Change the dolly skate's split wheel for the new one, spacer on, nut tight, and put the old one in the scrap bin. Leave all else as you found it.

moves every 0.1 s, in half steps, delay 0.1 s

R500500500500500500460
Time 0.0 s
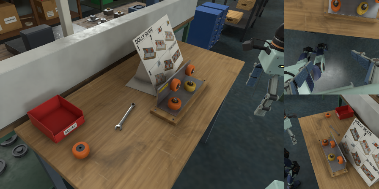C540 R598598367499600500524500597138e645503296

R478502504500492500460
R443506510500478500460
R419506515500470500460
R418504517500468500460
R422504515500468500460
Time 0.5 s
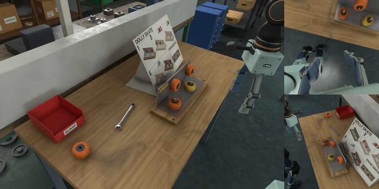C540 R583599369499600499505501600081e638503306

R419504515502468501460
R417504516502468501464
R418504514502468501500
R418504514501468503500
R419504515501468503500
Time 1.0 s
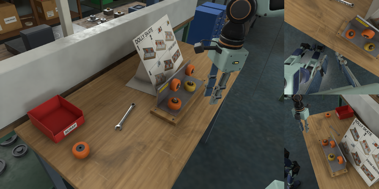C540 R561600373499600499475501597030e630507323

R420504518502468501500
R418504517502468501500
R439502512502476501500
R473502504
R497500501502498501500
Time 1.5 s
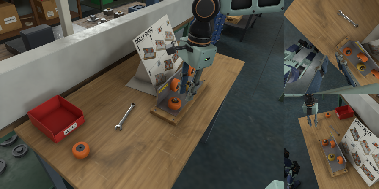C540 R544601376500600499453501588030e621514336

hold
hold
R478506507499492502500
R444518518500478500500
R420530525500468500500
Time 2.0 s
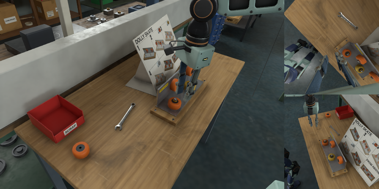C540 R539602378499600499446500584030e617517340

R413534525500466500500
R415532525502466501500
R418530524502466501500
R418530524502466501500
R420530525502468501500
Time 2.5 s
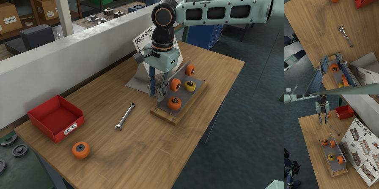C540 R516611384500600498422501563030e598531354

R420530525502466501500
R420532525502466501500
R420530525502466501500
R419528523502466501500
R441522516502476501500
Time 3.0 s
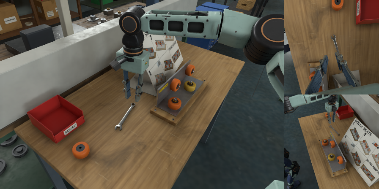C540 R494619390501600498407501536030e575548357

R474510506503490502500
hold
hold
R499500502
hold
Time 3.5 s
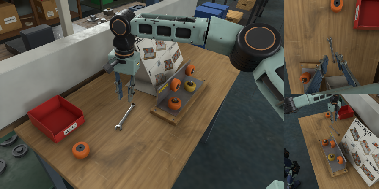C540 R491620391500600499405500531030e572550357

R500500500500502500491
R499502502500516500500
R501506503500532500500
R501508503500538500500
R502506504500540500500
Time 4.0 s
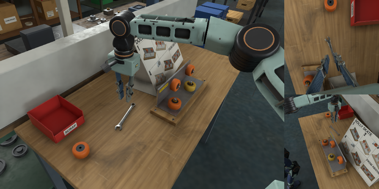C540 R491621391500600499413500549021e572550356

R501506503500540500500
R501508503500538500500
R501508503499538502500
R502508504499538502500
R504506505500538500500
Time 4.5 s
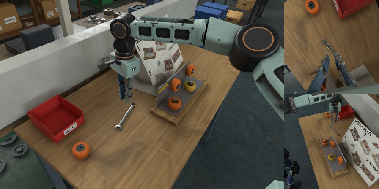C540 R491623392499600499436500577021e572550356

R499506504500538500500e493494493
R501506503500538500500
R502506504500538500500
R503508502500538500500
R501508503500538500500
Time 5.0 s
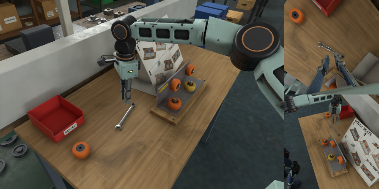C540 R492625394499600499468500595021e571549355

R501508503500538500500
R501508503500538500500
R501506503500538500500
R501506503500536500500
R501508503500536500500
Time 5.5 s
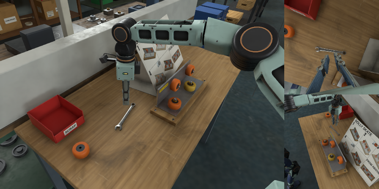C540 R492627395499600500503500600021e571548355

R501508503500538500500
R501506503500540500500
R501506503500538500500
R502508504500536500500
R502508504500538500500
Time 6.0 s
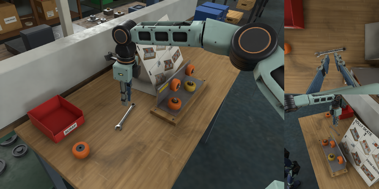C540 R492629396499600500538500592021e570549355

R502508504500538500500e501508506
R501506503500538500500
R502508504500538500500
R501506503500538500500
R501506503500538500500
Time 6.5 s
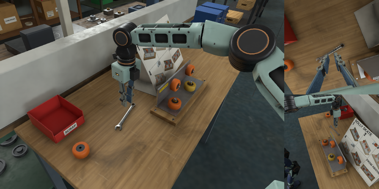C540 R493631397499600501569500572021e570550355

R502506504500538500500
R501506503500538500500e504508508
R501508503500538500500
R502510504500538500500
R502510501500538500500
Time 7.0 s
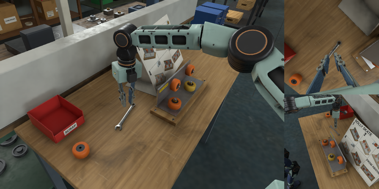C540 R493633398499600501590500543021e570551356

R501508503500538500500
R502508504500538500500
R502508504500538500500
R502506501500536500500e505506503
R501506503500538500500
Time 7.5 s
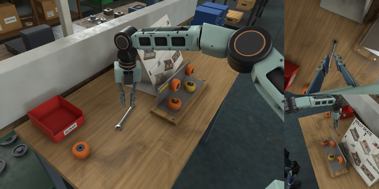C540 R494635398500600501600500508021e570551356

R502508504500538500500
R501506503500538500500
R502506501500538500500
R502508504500538500500
R501508503500534500500
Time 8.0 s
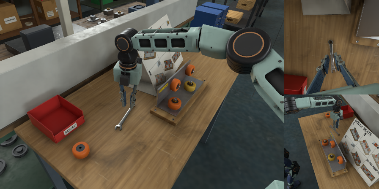C540 R494637399500600501596500472021e569552356

R501504503502520501500
hold
R503500499500500500500
R500500500
hold
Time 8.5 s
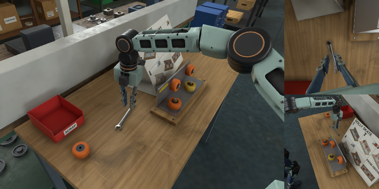C540 R495638399500600501593500464021e569551356

hold
R499534497
R499564497
R498556499
R499522502
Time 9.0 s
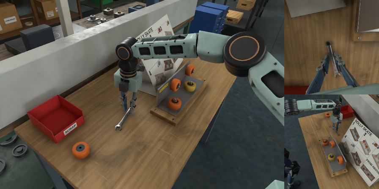C540 R494647399500600501593500464021e569556357

R500504500
hold
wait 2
R500502500500500500479
hold
R500502500
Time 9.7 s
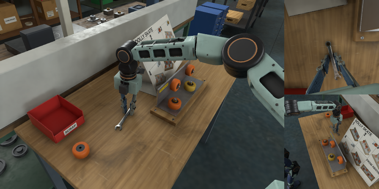C540 R494648399500600501593500464019e569556358

hold
hold
hold
hold
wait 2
R501466498
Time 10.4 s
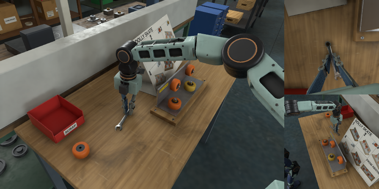C540 R494648399500600501593500464012e569556358

R502430497500502500500
R512408493500508500500e523460494
R522412489500512500500
R529412489498516499500e536454493
R532414488498518499500
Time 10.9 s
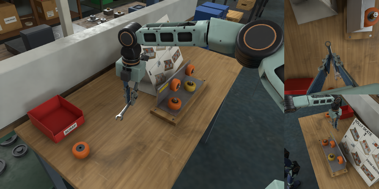C540 R499626397500600502590501456012e576544356

R539436488498522499500
R548454489498528499500
R554466491498532499500
R554466491498532499500
R554466491500532500500
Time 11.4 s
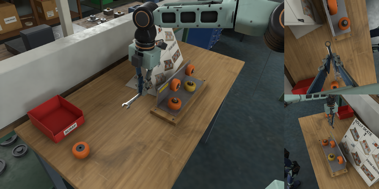C540 R512613394501600502576501435012e588532352

R552468492500532500500
R550480498498532499500
R548494504498532499500
R549502506498532499500
R550502508500532500500
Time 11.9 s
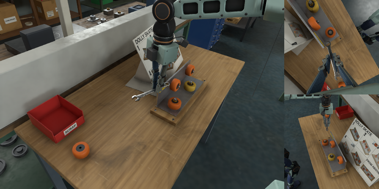C540 R525609394501600501552501415012e598523347

R550500505500532500500
R549498506498532499500
R548498508498532499500
R549500509500532500500
R549502506500532500500
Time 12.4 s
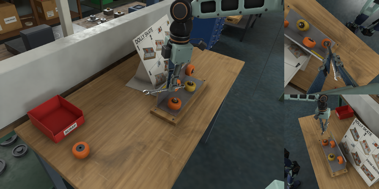C540 R539609396501600501524500403012e606519343

R549502506500532500500
R550504512500534500500
R555504518500536500500
R560508522498536499500
R560508522500536500500
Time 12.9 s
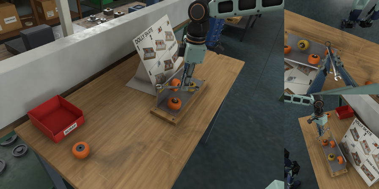C540 R553610400501600500492500400012e612516340

R559508523500536500500
R559506520500536500500e528502497
R559508520500536500500
R560510519501536498500
R555516518501536498500
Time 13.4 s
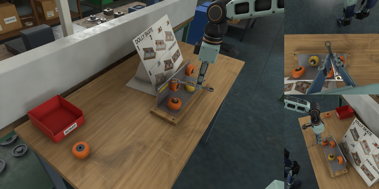C540 R569613405501600500458500409012e618515339

R554522520500538500500
R555526525500538500500
R556524528500538500500
R554524524500536500500
R549522521501534498500
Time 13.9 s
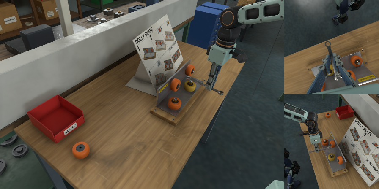C540 R584619412501600499429500429012e622518340

R530514513501520498500
R509504504
hold
R500498500502500501500
hold
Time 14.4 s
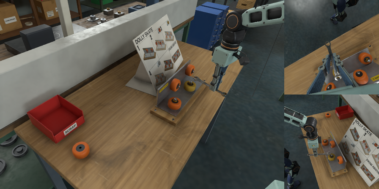C540 R588621414501600499423501436012e623518341

hold
R498526503
R497548505
R499542504
R502520501
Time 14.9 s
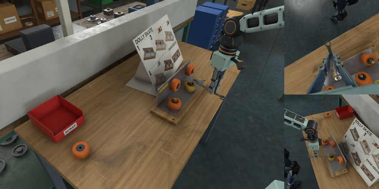C540 R588628414501600499423500436012e624521344

hold
hold
hold
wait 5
R500502500
R500506500
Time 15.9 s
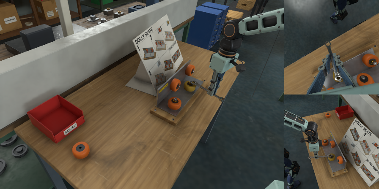C540 R588629414501600499423500436012e624521344

R498506503
R495502504
R492500504
R491498506
R491500506
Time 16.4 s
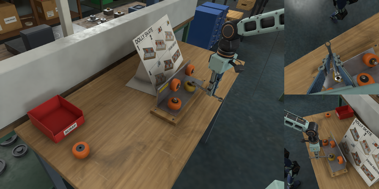C540 R586630415501600499423500436012e623522345

R493500507
R494500505
R494500505
hold
hold
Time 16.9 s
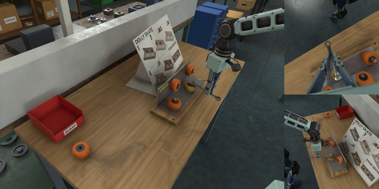C540 R585630417501600499423500436012e622523347

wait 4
R499500502500502500500
hold
R501500503500498500500
R504498505500494500500
R505498506500490500500
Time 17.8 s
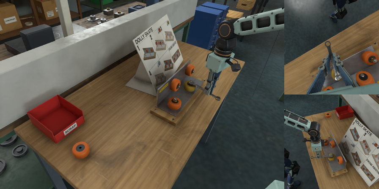C540 R585630417501600499424500435012e622524347

R506498509500490500500
R506500509500490500500
R509500511503486499500
R512500515503484499500e515510506
R513500516503484499500
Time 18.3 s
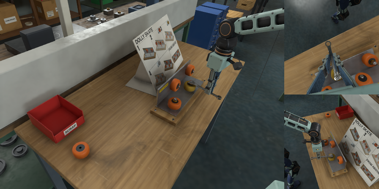C540 R586630418501600498430499429013e624526348

R513500516503484499500e517514507
R513500516503484499500
R512500515503484499500
R510500517504486498500
R510500517504486498500
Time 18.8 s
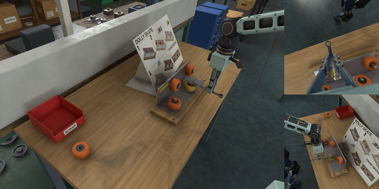C540 R588630420500600498438499422013e627528350

R510500517503484499500
R510500517503484499500
R509500516503486499500
R505500513503488499500
hold
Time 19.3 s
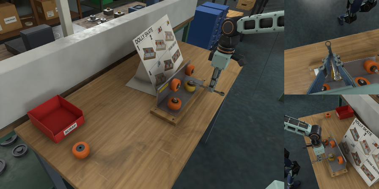C540 R590630423501600498447499415012e628530351

R503500507
hold
hold
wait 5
R505500511503492499500
R506500516503484499500e512514508
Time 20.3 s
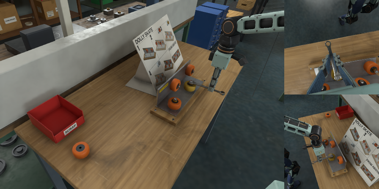C540 R590630423501600499450499413012e628531351

R507500519503480499500
R507500519503482499500e515520510
R505500518503482499500
R505500518502482501500
R504500515502484501500
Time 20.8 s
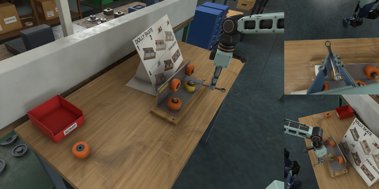C540 R592630428501600499465500406012e631536354

R504500515503484499500
R503500514501484498500
R503500514500486500500
R500502510500490500500
hold
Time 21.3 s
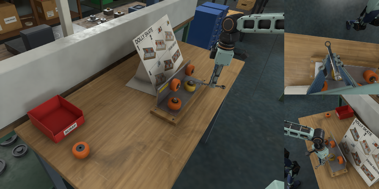C540 R593630431501600500479500402012e631539356

hold
hold
R500500507500494500500
R501500513500488500500
R500500514500484500500
R500500514503484499500
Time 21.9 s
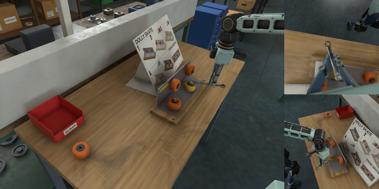C540 R593630433501600499485500401012e631541357

R501500513503484499500
R501500513500484500500
R500500514500484500500
R500500514500484500500
R498500513502484501500
